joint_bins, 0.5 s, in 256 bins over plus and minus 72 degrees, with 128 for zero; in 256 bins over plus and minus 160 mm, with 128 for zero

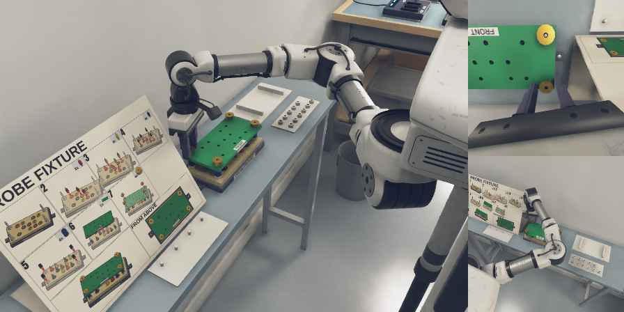R joints 56 98 -84 102 -81 94 35, 737 -35 88, 0 0 -100, -22 98 0, 35. Torso joints 632. Base. Camera 209 619 710, 41 -68 -61, -86 -51 -1

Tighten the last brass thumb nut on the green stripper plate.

128 128 128 128 128 128 127 1 128 128 128 128
